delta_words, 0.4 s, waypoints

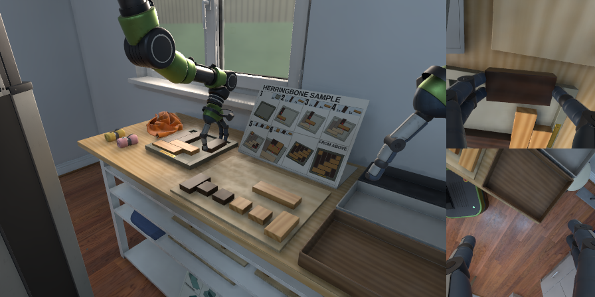R 297 199 344, 0 100 0, 100 0 -6, 126, tips 0 -75 146, 12 74 147, -12 74 147. L -37 412 953, 2 100 0, -60 1 -80, 90, tips 0 53 145, 12 -54 147, -12 -54 147. Base. Camera 1269, 0 42 91, 100 1 0

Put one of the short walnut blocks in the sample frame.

R right 0 L left 51 up 58 away 164 tipaway 1 cw 4 close 15t500486500i500513501m500512500 B500500500
